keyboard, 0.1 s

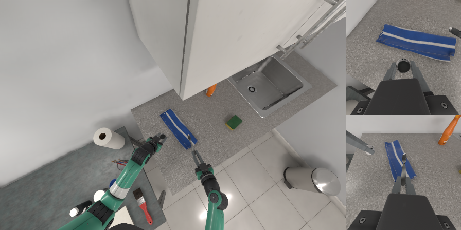R 125 729 50, -23 59 77, 96 0 28, 11. L -63 751 150, 30 81 51, 86 0 -51, 37. Base. Head 19 69. Camera 984, 0 93 36, 100 0 0

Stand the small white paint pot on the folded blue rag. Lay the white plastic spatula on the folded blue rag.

R> a3 f6 w13 q4 x11 L> d10 f2 w19 x12
